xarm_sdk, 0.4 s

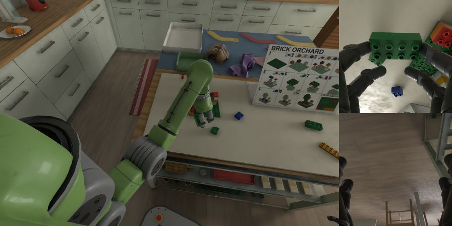R 306 -528 824, 3 -21 -98, 99 12 0, 126, tips 18 -74 147, 18 74 147, -18 74 147, -18 -74 147. L 536 58 953, 12 -17 -98, 80 60 -1, 58, tips 19 37 147, 18 -38 146, -18 -21 144, -18 21 144. Base. Head 24 52. Camera 100 29 1508, 56 25 -79, 40 -92 0
right.set_servo_cartesian([305.7, -528.0, 823.9, 179.8, 12.0, 97.0])
right.set_gripper_position(850)
right.move_thumb(18.4, -73.9, 146.7)
right.move_index(18.4, 73.7, 146.7)
right.move_middle(-18.4, 73.7, 146.7)
right.move_ring(-18.4, -73.7, 146.7)
left.set_servo_cartesian([535.5, 57.6, 953.4, -179.7, 11.9, 127.0])
left.set_gripper_position(393)
left.move_thumb(18.7, 36.7, 146.5)
left.move_index(18.4, -37.6, 146.4)
left.move_middle(-18.4, -20.9, 143.9)
left.move_ring(-18.4, 21.5, 144.0)
base.move(0.0, 0.0, 0.0)
head.move(23.5, 52.1)

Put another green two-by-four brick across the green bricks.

right.set_servo_cartesian([306.4, -528.1, 823.4, 179.8, 12.0, 97.0])
right.move_index(18.4, 73.6, 146.7)
right.move_middle(-18.4, 73.6, 146.7)
right.move_ring(-18.4, -73.6, 146.7)
left.set_servo_cartesian([633.9, 46.0, 1016.7, -179.5, 12.0, 113.7])
left.set_gripper_position(292)
left.move_thumb(18.7, 24.0, 144.7)
left.move_index(18.4, -20.2, 143.4)
left.move_middle(-18.4, -20.1, 143.5)
left.move_ring(-18.4, 20.7, 143.7)
base.move(0.1, -0.1, 0.0)
head.move(23.7, 52.1)
